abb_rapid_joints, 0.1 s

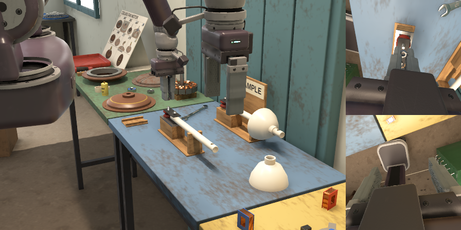R joints 1 19 16 116 0 30 0, 397 -191 1134, 0 0 -100, 0 -100 0, 94. L joints 30 56 24 70 0 29 67, 456 418 947, -1 -1 -100, 99 13 -1, 12. Torso joints 889. Camera 125 -855 1368, 25 90 -35, 96 -27 -2
T_ROB_R: MoveAbsJ [0.5,18.6,15.6,115.6,-0.1,30.2,-0.4], vmax, fine, tool0;
T_ROB_R: g_MoveTo 94.0;
T_ROB_L: MoveAbsJ [30.2,56.3,24.4,70.1,0.3,29.5,67.2], vmax, fine, tool0;
T_ROB_L: g_MoveTo 12.0;
Set_torso [888.7];

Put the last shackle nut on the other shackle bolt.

T_ROB_L: MoveAbsJ [30.1,56.2,24.7,70.2,0.1,28.7,67.3], vmax, fine, tool0;
T_ROB_L: g_MoveTo 0.1;
